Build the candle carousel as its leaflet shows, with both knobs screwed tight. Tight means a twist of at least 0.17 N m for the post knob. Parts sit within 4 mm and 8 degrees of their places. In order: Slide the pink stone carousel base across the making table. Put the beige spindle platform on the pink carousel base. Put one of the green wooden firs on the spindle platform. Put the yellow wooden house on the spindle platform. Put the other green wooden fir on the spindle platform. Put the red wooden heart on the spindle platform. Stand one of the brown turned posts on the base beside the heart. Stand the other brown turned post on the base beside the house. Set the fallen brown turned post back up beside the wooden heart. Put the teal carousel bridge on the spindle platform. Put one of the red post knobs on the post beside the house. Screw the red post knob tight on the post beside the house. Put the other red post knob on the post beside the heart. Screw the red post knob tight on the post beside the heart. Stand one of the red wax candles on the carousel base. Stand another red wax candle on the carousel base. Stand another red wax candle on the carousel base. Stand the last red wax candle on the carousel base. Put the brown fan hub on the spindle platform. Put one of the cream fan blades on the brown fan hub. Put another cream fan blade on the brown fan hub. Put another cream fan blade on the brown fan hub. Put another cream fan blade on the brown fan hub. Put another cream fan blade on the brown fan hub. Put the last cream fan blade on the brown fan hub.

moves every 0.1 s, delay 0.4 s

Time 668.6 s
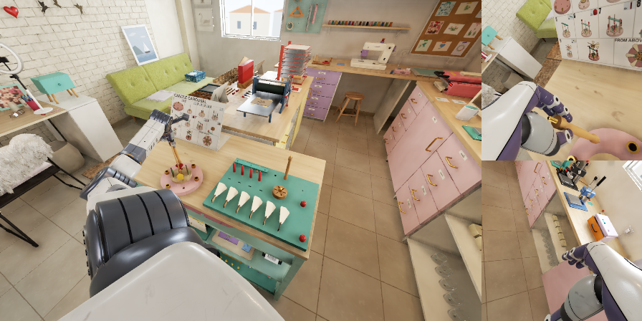C542 R613575276500600500592500538096t515488623i521606624m504606625r487607622l472604602e626541192 L414636428503600503553501415006t515466624i524444626m506445625r490459561l479460555e413595324 E551542

L500500498501500501500
L500499498503499502500
hold
hold
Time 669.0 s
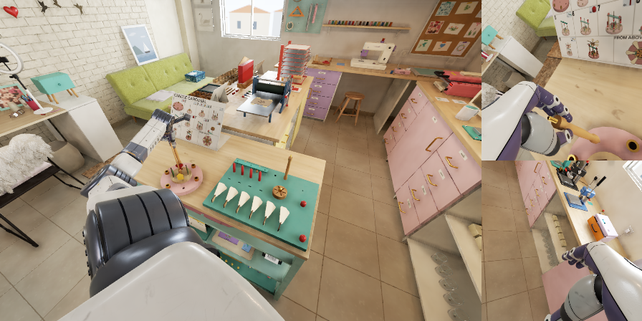C542 R613575276500600500592500538096t515488623i521606624m504606625r487607622l472604602e626541191 L414636428502600501553500415006t515466624i524444626m506445625r490459561l479460555e413594324 E551542

L500500500
hold
hold
hold
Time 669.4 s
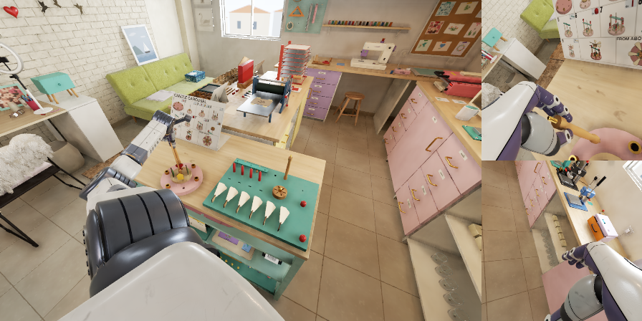C542 R613575276500600500592500538096t515488623i521606624m504606625r487607622l472604602e626541191 L414636428500600504553503416006t515466624i524444626m506445625r490459561l479460555e412595323 E551542

L500500500501500501500
hold
L500502499
L500503499
hold
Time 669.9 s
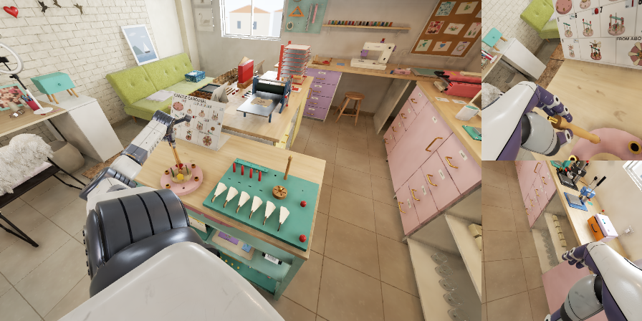C542 R613575276500600500592500538096t515488623i521606624m504606625r487607622l472604602e626541191 L414636428500600504553503416006t515466624i524444626m506445625r490459561l479460555e412595323 E551542

L501503500
L501505500
L500506500
L499506500
